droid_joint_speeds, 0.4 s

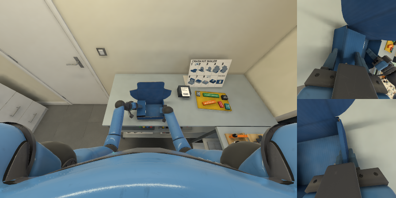R joints -11 0 83 -5 -54 12, 526 -144 27, 49 2 -87, 2 -100 -1, 17. L joints -1 2 89 32 -71 2, 516 95 87, 32 -51 -80, 2 -84 54, 56. Torso joints 845. Base. Head 0 58. Camera 94 1 907, 53 0 -85, 0 -100 0

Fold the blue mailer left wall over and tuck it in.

[0.00, 0.00, 0.00, 0.00, 0.00, 0.00, 0.82, -0.29, -0.01, 0.12, -0.62, 0.04, 0.34, 0.40, 0.000, 0.000, 0.000, 0.000, 0.00, 0.00]
